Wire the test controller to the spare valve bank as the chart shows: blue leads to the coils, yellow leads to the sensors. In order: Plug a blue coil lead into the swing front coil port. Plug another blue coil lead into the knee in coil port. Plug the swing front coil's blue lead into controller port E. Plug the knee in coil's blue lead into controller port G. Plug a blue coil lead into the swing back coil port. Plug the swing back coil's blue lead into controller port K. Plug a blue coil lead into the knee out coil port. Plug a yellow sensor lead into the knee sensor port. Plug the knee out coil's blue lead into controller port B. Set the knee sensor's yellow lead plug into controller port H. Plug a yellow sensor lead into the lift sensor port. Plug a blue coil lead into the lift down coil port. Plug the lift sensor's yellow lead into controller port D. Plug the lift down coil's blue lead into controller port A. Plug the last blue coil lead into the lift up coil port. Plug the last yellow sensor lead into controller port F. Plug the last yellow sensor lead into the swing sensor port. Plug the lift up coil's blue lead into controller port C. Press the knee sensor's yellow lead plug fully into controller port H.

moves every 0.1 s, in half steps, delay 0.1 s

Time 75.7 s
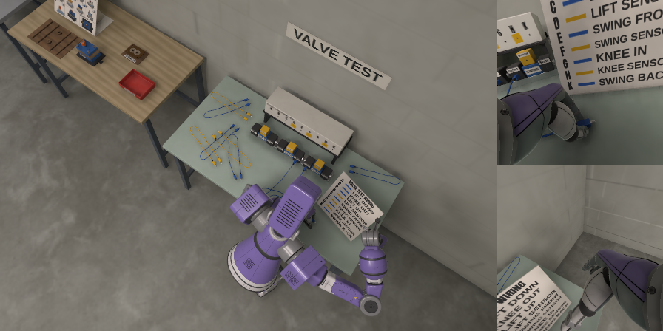C566 R665956366491584553585534459071t516488623i515605624m506544575r490540566e647943285 L610999408529594482448499414003t515466625i515439625m506456574r490460566e517999434

Lt501492497i501507497m500500499r500500499
Lt502484494i503515494m500500497r500500497
Lt503478491i504521491
L500498500t502479492m500500497r500500497
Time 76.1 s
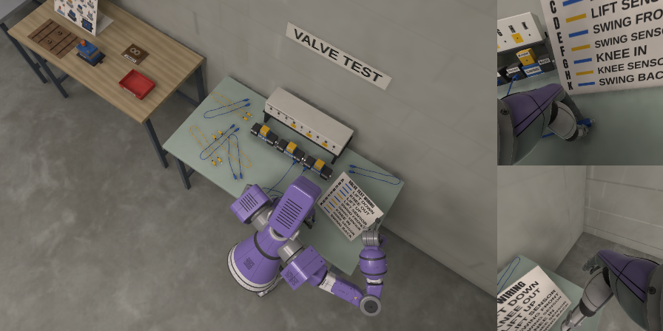C566 R665956366491584553585534459071t516488623i515605624m506544575r490540566e647943285 L610999408529594482448499414001t515464624i516441625m506456572r490460564e517999434

L500494500m500500497r500500497
L498486500m500500497
L498480498m500500497r500500497
L498472500
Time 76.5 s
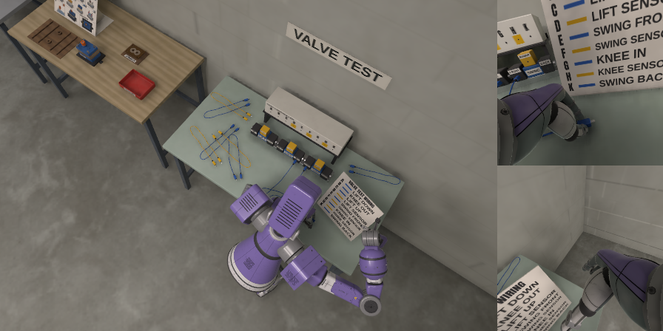C566 R665956366491584553585534459071t516488623i515605624m506544575r490540566e647943285 L610999408529594482448499414001t515464624i517441625m506456569r490460561e517999434

L496462502t503480492m500500497r500499497
L494456505e507492513
L496458504e510492515
L496464502m500500497r500499498
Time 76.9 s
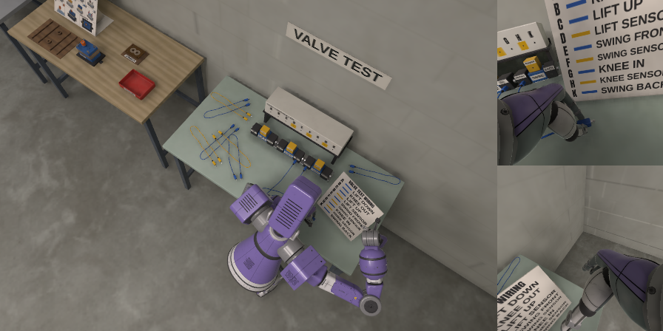C566 R665956366491584553585534459071t516488623i515605624m506544575r490540566e647942285 L609999409529594482448500414000t515464624i517441625m506456566r490459558e518999435

L496474500
L498484500
hold
hold
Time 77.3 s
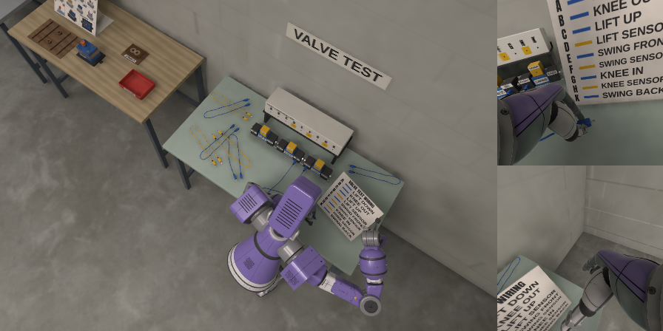C566 R665956366491584553585534459071t516488623i515605624m506544575r490540566e647943285 L608999409529594482448499414000t515464624i517441625m506456563r490458556e519999437

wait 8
Lt504480492m500499500r499499500
hold
hold
hold
